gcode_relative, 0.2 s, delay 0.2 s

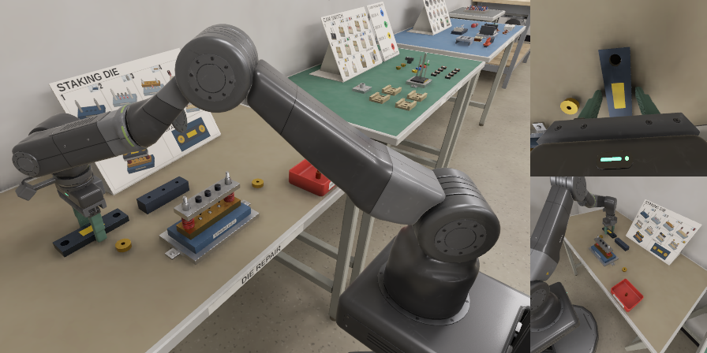R 654 366 16, 0 0 -100, 100 6 0, 61. Base. Camera -36 546 544, 57 -61 -54, -73 -68 0

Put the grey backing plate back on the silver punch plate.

G91 G1 X0.5 Y0.5 Z4.8 A0.0 B0.0 C0.0 S33.8
